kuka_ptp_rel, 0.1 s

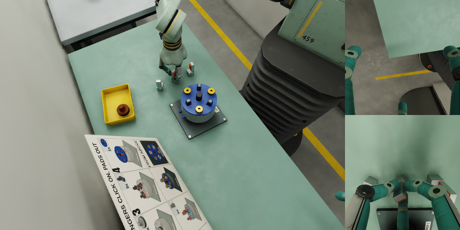R joints 116 68 -122 121 -114 94 74, 395 -356 50, 0 0 -100, -62 78 0, 12, tips 0 -15 147, 11 6 145, -12 8 146. L joints 121 50 -105 95 -111 120 -86, 487 303 217, 0 0 -100, 0 -100 0, 142, tips 0 82 147, 71 -41 147, -71 -41 147. Torso joints 280. Base. Camera 731 3 689, -28 -34 -90, -68 73 -6

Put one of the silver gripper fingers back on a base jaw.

R: GRIP(0.0)
R: SET_thumb({thumb_x 0.0, thumb_y 2.7, thumb_z -2.8})
R: SET_index({index_x -2.5, index_y -1.2, index_z -2.8})
R: SET_middle({middle_x 2.2, middle_y -1.3, middle_z -3.2})
